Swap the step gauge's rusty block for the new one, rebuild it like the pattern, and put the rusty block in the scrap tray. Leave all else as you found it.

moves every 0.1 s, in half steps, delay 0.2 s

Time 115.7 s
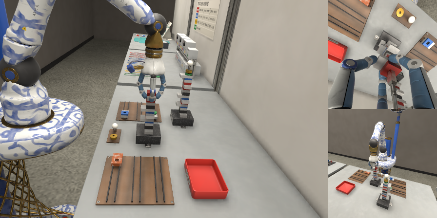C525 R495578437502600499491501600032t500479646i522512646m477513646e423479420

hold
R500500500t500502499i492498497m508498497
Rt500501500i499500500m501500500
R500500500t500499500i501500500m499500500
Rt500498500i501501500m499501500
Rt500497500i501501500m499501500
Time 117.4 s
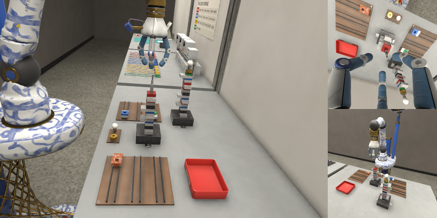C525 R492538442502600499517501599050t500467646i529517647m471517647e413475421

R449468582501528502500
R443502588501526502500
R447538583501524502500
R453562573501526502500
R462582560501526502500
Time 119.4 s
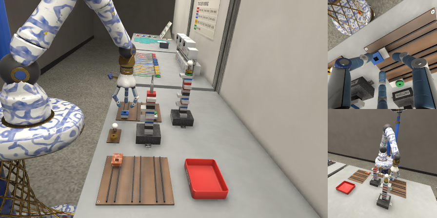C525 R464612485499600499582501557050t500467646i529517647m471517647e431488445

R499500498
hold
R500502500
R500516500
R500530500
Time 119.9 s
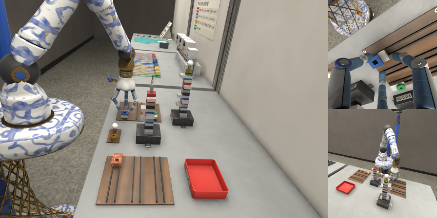C525 R464613485500600499583501556050t500467646i529517647m471517647e431488445

R500536500
R500532500
R500518500
hold
R499500498
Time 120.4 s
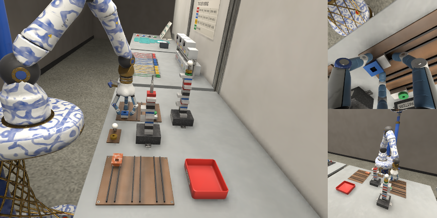C525 R464621485499600499583501556050t500467646i529517647m471517647e435492448

hold
Rt500502501i497498500m503499500
R500500500t500507501i492496500m507496500
R500502500t500511500i489494500m510494500
Rt500513500i489494500m510494500
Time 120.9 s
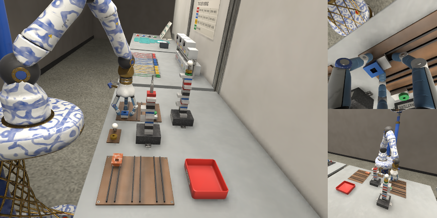C525 R463621485500600499582501557045t500470647i526515647m474515647e435492448

Rt500500499i489494500m500500499
Rt500504498i497498498m505495497
Rt500508496i494496495m510492495
Ri497498496
R500498500i496498497
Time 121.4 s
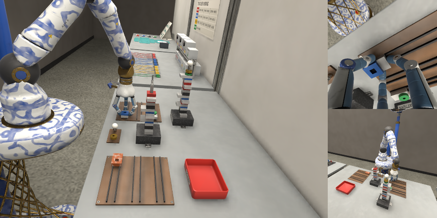C525 R463621485500600499582501557032t500474647i517510646m477514647e435492449

R500490500m509492496
R500482500m508492496
R499472498
R501460497
R505434493t500509497m509491496
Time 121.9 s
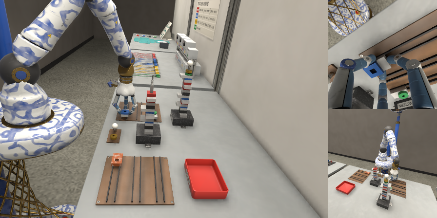C525 R463618485500600499582501557032t500474647i517510645m478514647e433490447

R510412485t500510496i495498498m510490495
R520400473t500511496i494497497m511489494
R527400465i493497497m512488494
R531402460
R533402459
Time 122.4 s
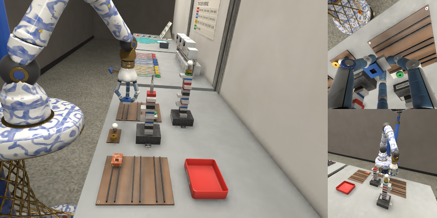C525 R468594479500600500582500557031t500475647i517510645m478514647e423481436

R533402459i494497498m511489494
R533402457
R536406453
R540412448
R548420442
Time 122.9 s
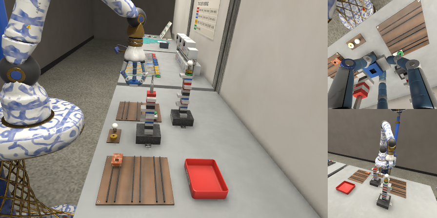C525 R477569468500600500582500557031t500475647i517510645m478513647e414476428

R552430437
R557444433
R557460433i495497498m511488494
R546478443
R531492460
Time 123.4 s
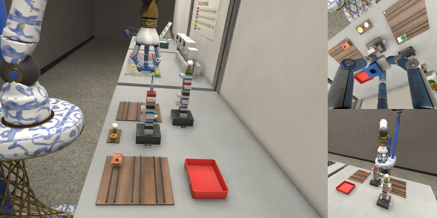C525 R490554453499600500582500557031t500475647i517510645m478513647e416476424

R516498480500500500500i496498498
hold
hold
hold
hold
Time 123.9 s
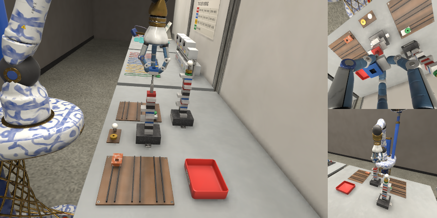C525 R494553448499600501582501557031t500475647i517510645m477513647e419477423

Rt499511495i497498499m512488493
R498500501497500499500
R497506504495498498500
R497516504495498498500
R499530503497498499500
R500538500
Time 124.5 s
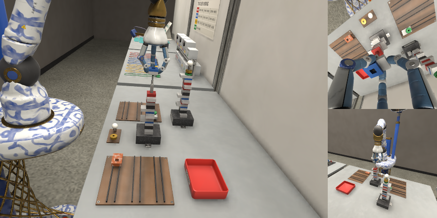C525 R494556449500600498582502558031t500475646i517510645m478513646e419477424

R500538500
R500528500
R499514498
hold
hold
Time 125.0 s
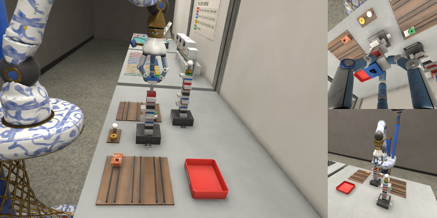C525 R494563448500600498582502558031t500475646i517510645m478513646e420478424

hold
R500500500503502501500
R500504500504502500500
R500510500504502500500
R498514501
R498516501
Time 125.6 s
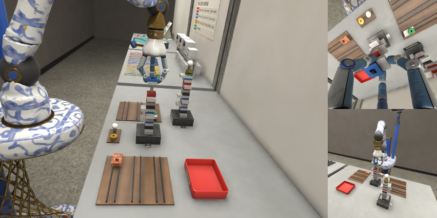C525 R494564448500600500582500557031t500475646i517510645m478513646e420478424

R500518500
R500520500
R500524500
R500522500
R500516500
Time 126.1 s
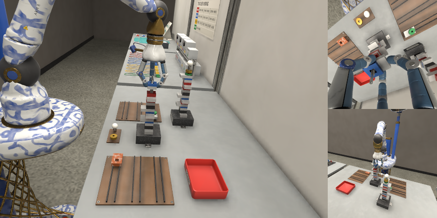C525 R494569449500600500582500557031t500475646i517510645m478513646e422479424

R498508501
hold
hold
R500500500t499509497i498499499m509491495
R500502500t500503499i499500500m503497499
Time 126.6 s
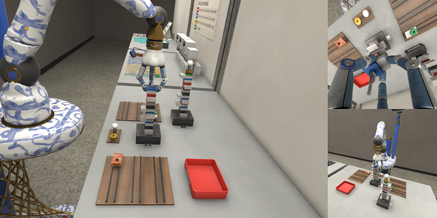C525 R494573449500600500582500557031t500475646i517510645m478513646e423479424

Rt500499500i501500500m499500500
Rt500499500i501501500m499500500
Rt500498500i502501500m499500500
R500494500t500498500i502501500m498501500
R498474501500498500500t500494500i507504500m495502500
R496456509500494500500t500494500i508505501m494503500
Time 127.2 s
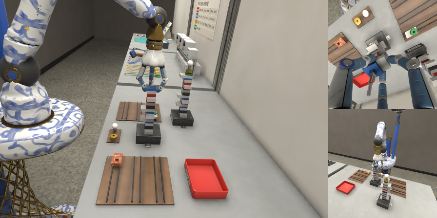C525 R494573449500600500582500557037t500472647i519511646m476515647e423479424

R481466540500480500500t500497500i508504501m497501500
R469494574500462500500
R473534588500446500500
R486564587500440500500i501501500
R504586575500440500500
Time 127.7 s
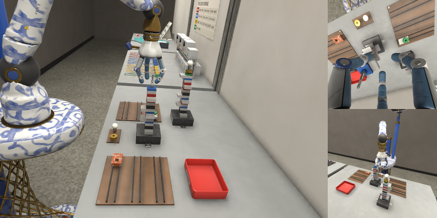C525 R489571464500600500561500579049t500467647i528516647m471517647e421478427

R517596564500442500500
R528602551500444500500
R534606541500448500500
R535606535502452499500
R532600533502456499500
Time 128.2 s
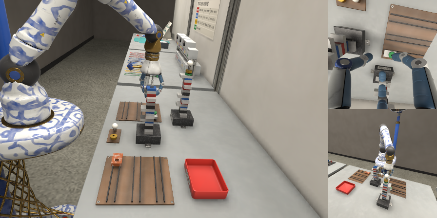C525 R493595477499600499519502598050t500467647i528517647m471516647e439490435

R524580523501468497500
R517558514501482497500
R507530505501492497500
hold
hold
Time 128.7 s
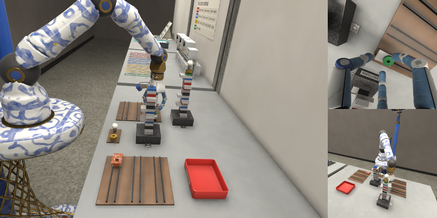C525 R498613483499600499493501600050t500467647i528517647m471516647e450502440

hold
R502516499
R502532499502500499500
R502538499
R499532498
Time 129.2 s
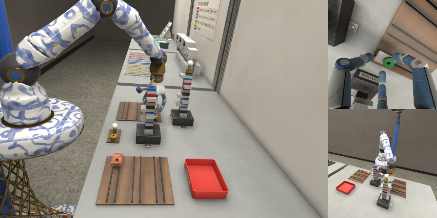C525 R499617483500600499493501600050t500467647i528517647m471516647e451503440

R499518498
hold
hold
hold
R499500503499500503500t500503500i498498500m503498500
R499502503t500509500i493496500m508496500
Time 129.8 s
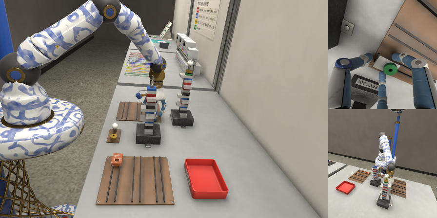C525 R499621482500600500493500600050t500467647i528517647m471516647e453505441

Rt500512500i490494500m511494500
R499500498t500512500i489494500m511494500
Rt500507500i498499499m502499499
R500500500500498500500t500503498i494497497m507496496
Rt500505496i489494494m512494493
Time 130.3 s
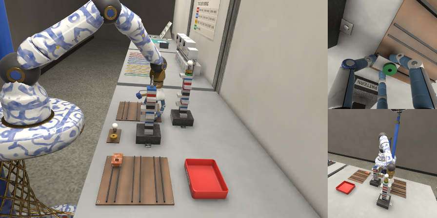C525 R499621483499600499493501600034t500477648i523513648m477513649e453506441

R500498500t500506495i485493493m515492493
R499490498t500507496m514494494
R499482498i486495494
R500470500t500506498
R499458498500502500500
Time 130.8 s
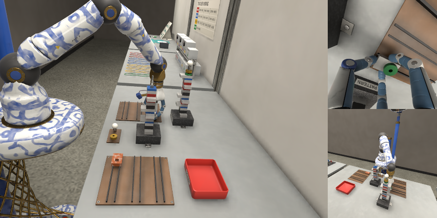C525 R498620483499600499492501600032t500479645i523512646m478511646e453505441

R499434494500510500500m514495495
R497412486500522500500
R494398476500538500500
R492394468498552501500i486496494m515496494
R492392464498560501500
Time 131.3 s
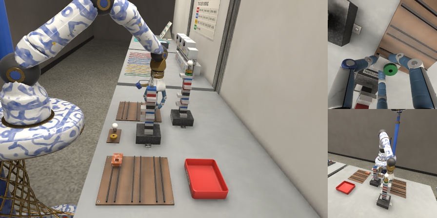C525 R498604481499600499504501600032t500479645i522512646m478512647e445495437

R491392462500562500500
R491394462500562500500
R491394462499562503500
R490396457499562503500
R489398451500566500500
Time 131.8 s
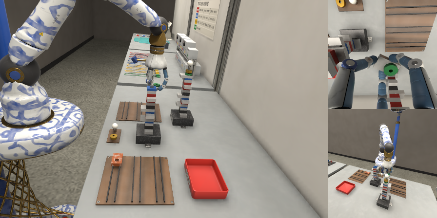C525 R496576471500600500555501584032t500479645i523512646m478512647e430483431

R487406439500570500500
R484420429498572501500
R483450418498568501500
R482478412498560501500t500505498i485496494
R483500427501544502500
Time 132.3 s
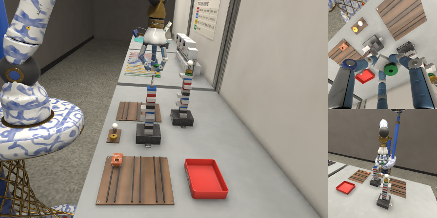C525 R493553456500600500593500537032t500479645i523512646m478512647e417477425

R488508449500528500500
R495508473498514501500
hold
hold
hold
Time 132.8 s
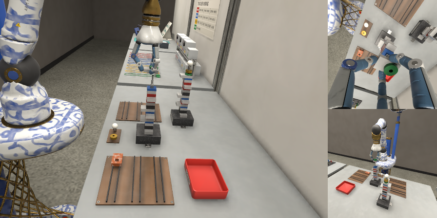C525 R489553442499600500600501508032t500479645i523512646m478512647e413475422

R498504501498500496500
R499512503497502495500
R498524501t500504499i485497495m515496494
R500534500
R500540500
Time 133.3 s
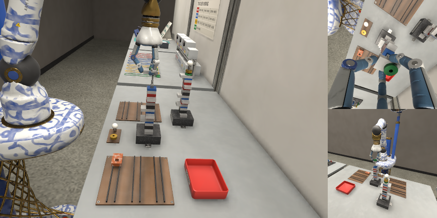C525 R489556443501600499600499507032t500479645i523512646m478512647e412475423

R500536500i484496494
R497522499
hold
Rm516497494
R500498500t500503499
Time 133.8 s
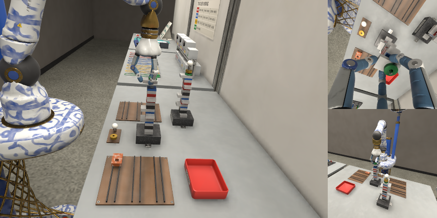C525 R489563442501600499600499507032t500479646i523513646m478513647e414476423

Ri485497494
R500502500501500502500
R500506500502498504500i484497494
R502510499
R499514498
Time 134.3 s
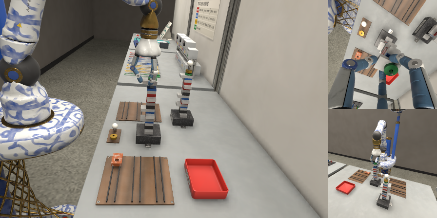C525 R489564442500600499600500507032t500479646i523513646m478513647e415476423

R499516498
R500516500
hold
R500502500
hold
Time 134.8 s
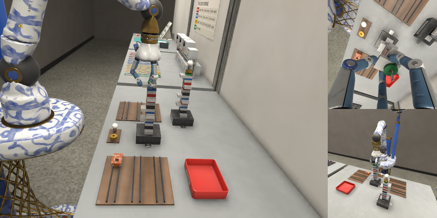C525 R489568442499600499600501508032t500479646i523513646m478513647e416476423

hold
R500502500t500501499i492498497m508498497
Rt500501500i499500500m501500500
Rt500499500i501501500m499501500
Rt500498500i501501500m499501500
R500500500t500497500i502501500m499501500
R500496500t500497500i502502500m498502500
R497474499t500492501i506504500m494504500
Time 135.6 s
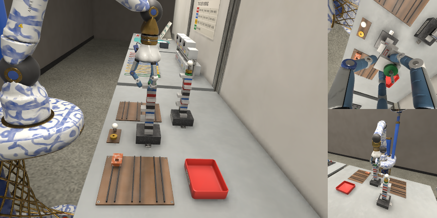C525 R489568442499600499600501508038t500476646i525514647m475514647e416476423

R489454497500494500500i504503500m495503500
R456462485500470500500t500494500i502501500m498501500
R420488475500442500500t500497500
R405528472500420500500
R412562473498410501500
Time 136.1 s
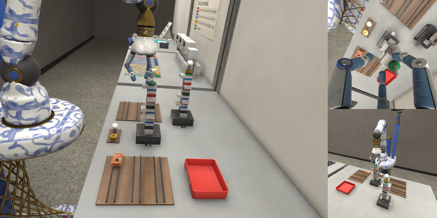C525 R478562439500600500593500536049t500468647i529517647m471516647e405474421

R434590479499410503500
R451606486499414503500
R467614490498418501500
R477616492500424500500
R484616495500430500500
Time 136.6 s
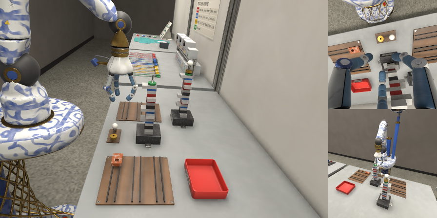C525 R463588434500600500540500592049t500468647i529517647m472516647e401473420

R486608496500436500500
R490586499500454500500
R493560499500472500500
R496532500
R500510500501496497500
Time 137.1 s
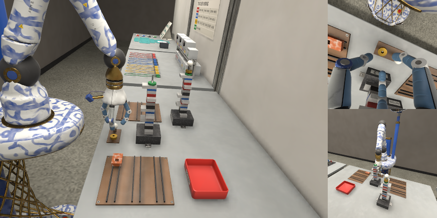C525 R460611433499600500498500600049t500468647i529517647m472516647e420478422

hold
hold
R500522500
R497546499499502503500
R497552499
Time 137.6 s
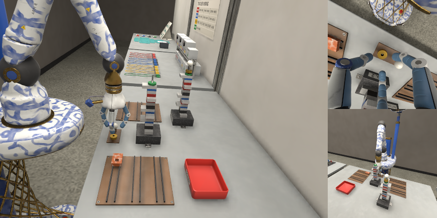C525 R460613433500600500498500600049t500468647i529517647m472516647e423479423

R500542500500500500500
R497522499
hold
R500500500
hold
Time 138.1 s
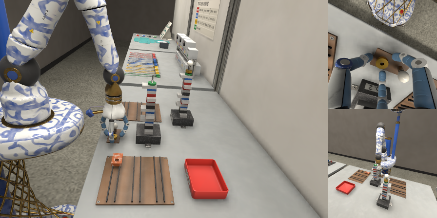C525 R460622433499600500498500600049t500468647i529517647m472516647e431483425

Rt500503500i497499500m503498500
R500500500t500508500i493496500m508495500
R500502500t500512500i490494500m511494500
Rt500512500i490494500m511494500
Rt500511500i489494500
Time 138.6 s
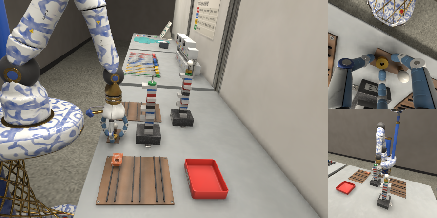C525 R460622433499600500498500600031t500477647i521512647m480512647e432483425

Rt500503500i495497500m501499500
R499498498t500504498i495497497m507496497
R500486500t500510494i488492492m515491491
R500468500500498500500t500516492i481488488m522487487
R503442501499492498500t500517491i480488488m522487487
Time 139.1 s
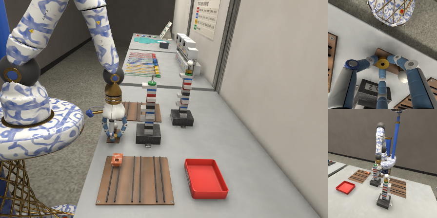C525 R460620433499600500498500600024t500481647i518510647m483510647e431483424

R507422501500484500500i480490489m521488488
R518406504498468501500t500516492
R526398506498452501500
R530396509501444502500i479490488
R530394509501440502500
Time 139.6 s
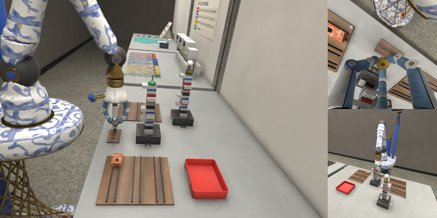C525 R463600434500600499476501597023t500482646i518510646m483510647e413475420

R532394508500440500500
R532394508498440501500
R536396508499440503500
R541398509501438502500
R551402513501434502500
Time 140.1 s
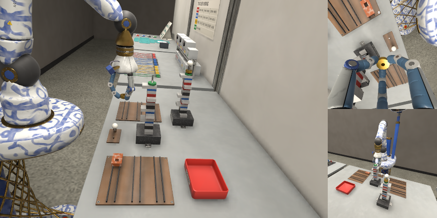C525 R473570437500600499426500567023t500482646i518510646m483510647e401473420

R559412516500434500500
R572436520500436500500
R580462522500442500500
R570486519500456500500
R550502512500470500500
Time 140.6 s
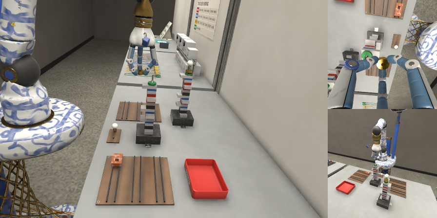C525 R490553442499600500402500518023t500482646i518510646m483510647e411475420

R526504506
R510502501502496499500
hold
hold
R501504502
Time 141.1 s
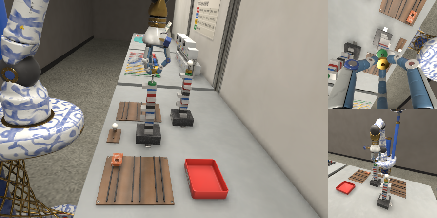C525 R495553443499600500400499508023t500482646i518510646m483510647e418477420

R504510503
R504524503
R501534502t500515493i478491488
R500532500
R499522498
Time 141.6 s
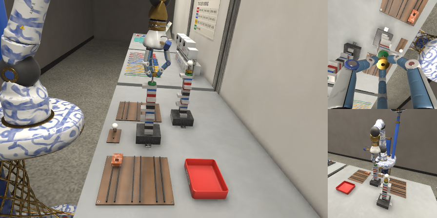C525 R495559443499600500400499508023t500482646i518510646m483510647e419477420

hold
hold
hold
R500502500501546502500
R502502499501594502500
R502502499498616501500
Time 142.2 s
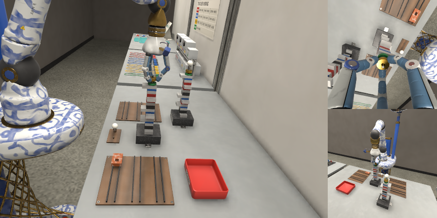C525 R495561443499600500402499520023t500482646i518510646m483510647e420478420

R499502498498620501500
R499502498500622500500
R499502498500624500500
R499502498498624501500
R499502498498622501500
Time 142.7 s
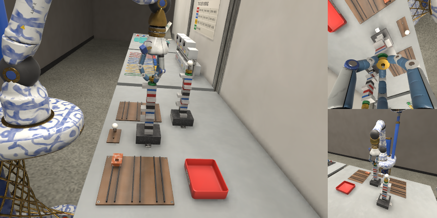C525 R495561442499600501471499596023t500482646i518510646m483510647e419477422

R499502498500622500500
R497502499500624500500
R497502499500624500500
R497502499498622501500
R497502499500622500500
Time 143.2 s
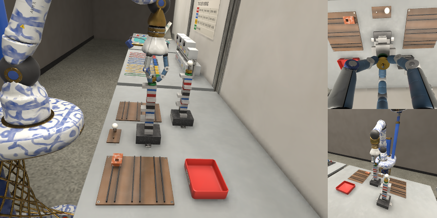C525 R495561442499600500573500568023t500482646i518510646m483510647e418477424

R498502501500624500500
R498502501500624500500
R498502501500622500500
R498502501500622500500
R500502500500622500500
